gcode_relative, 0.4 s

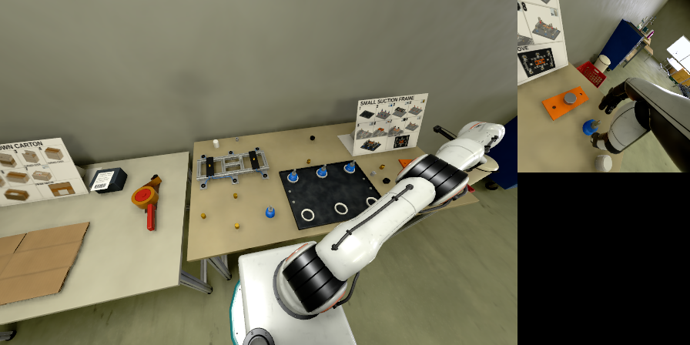R 382 -810 92, 0 0 -100, 19 -98 0, 59, tips 21 26 177, 33 107 178, 9 107 178, -14 58 93, -31 55 85. Base. Camera 15 139 726, 62 -12 -78, -19 -98 0

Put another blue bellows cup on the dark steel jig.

G91 G1 X-0.7 Y-1.2 Z-48.5 A0.0 B0.0 C0.0 S49.7
M100 (thumb) 0.0 5.4 0.0
M100 (index) 0.0 -5.0 0.0
M100 (middle) 0.0 -5.3 0.0
